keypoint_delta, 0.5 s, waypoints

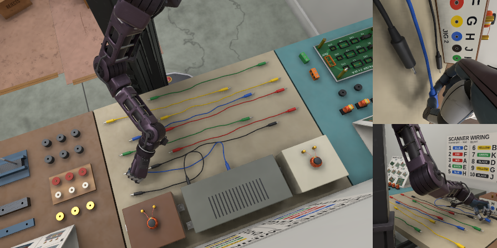R -245 949 170, -69 72 -10, 14 0 -99, 2, tips 15 27 90, 15 48 92, 6 37 57, -8 35 50, -18 34 45. Base. Camera 965, -5 93 36, 100 5 0

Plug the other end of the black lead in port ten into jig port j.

R492502503500500501497500510t500502499i501497498m500500500r500500500l500500499 B500500500
